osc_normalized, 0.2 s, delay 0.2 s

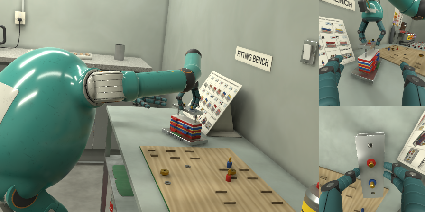R 656 -145 153, 0 -1 -100, 98 -18 0, 51, tips 0 -35 145, 12 33 146, -12 33 146. L 621 19 129, 18 -98 -9, -98 -18 0, 126, tips 0 75 145, 12 -74 147, -12 -74 147. Base. Camera -782 -1230 583, 73 64 -24, 67 -73 11

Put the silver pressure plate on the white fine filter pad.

[-0.004, 0.002, -0.017, 0.000, 0.000, 0.000, 0.42, 0.000, 0.000, 0.000, 0.000, 0.000, 0.000, 0.000, 0.000, 0.000, 0.000, 0.000, 0.000, 0.000, 0.000, 0.000, -1.00, 0.000, 0.000, 0.000, 0.000, 0.000, 0.000, 0.000, 0.000, 0.000, 0.000, 0.000, 0.000]
